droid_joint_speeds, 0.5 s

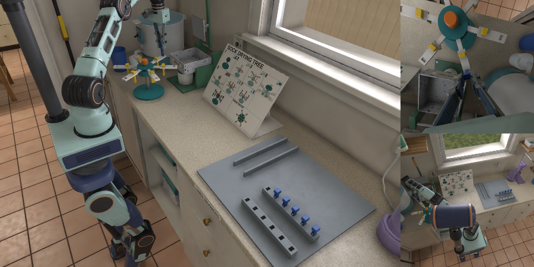R joints -47 53 -11 41 9 86 11, 513 450 224, 0 0 -100, -47 88 0, 19. Torso joints 431. Base. Camera -48 -913 793, 39 67 -63, 86 -51 0

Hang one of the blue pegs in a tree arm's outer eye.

[0.00, 0.00, 0.00, 0.04, 0.00, -0.04, -0.01, 1.00, 0.000, 0.000, 0.000, 0.000]
